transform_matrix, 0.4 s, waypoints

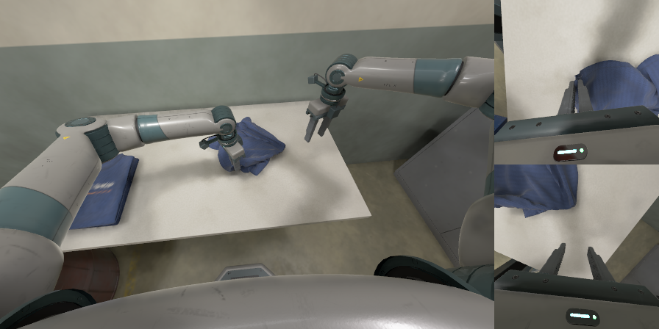R 615 -318 1023, 0 0 -100, 38 -92 0, 56. L 570 -1 912, 1 -11 -99, 88 47 -4, 8. Base. Head -5 55. Camera 129 -8 1559, 57 -5 -82, -9 -100 0
right matrix: 0.925 0.381 0.001 0.615 0.381 -0.925 -0.001 -0.318 0.001 0.002 -1.000 1.023; gripper: 0.056
left matrix: -0.470 0.882 0.007 0.570 0.877 0.468 -0.109 -0.001 -0.099 -0.045 -0.994 0.912; gripper: 0.008
base: 0.000 0.000 0.000
head: -0.089 0.960

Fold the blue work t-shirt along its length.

left matrix: -0.428 0.904 0.011 0.635 0.879 0.419 -0.228 0.029 -0.210 -0.088 -0.974 0.973; gripper: 0.009
head: -0.091 0.959
